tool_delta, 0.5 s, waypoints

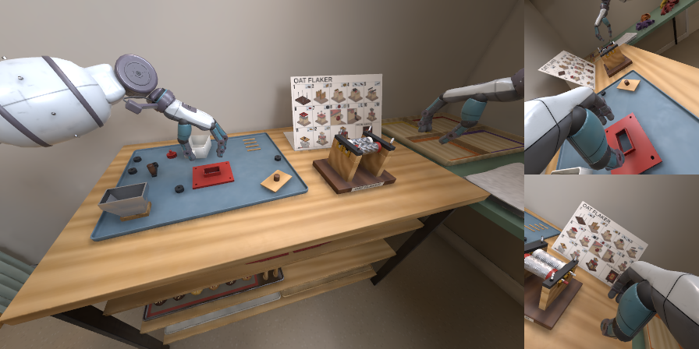R 530 231 499, -6 99 10, -22 -11 97, 45, tips 22 25 153, 29 90 155, 6 91 154. L -183 300 488, 2 100 1, -96 2 -30, 66, tips 21 -15 153, 30 -101 155, 6 -101 155. Camera 398, 0 62 78, 100 0 0

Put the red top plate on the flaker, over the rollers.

R500500500500500500499t500499500 L503496563500500500501t500500500i500499500m500500500
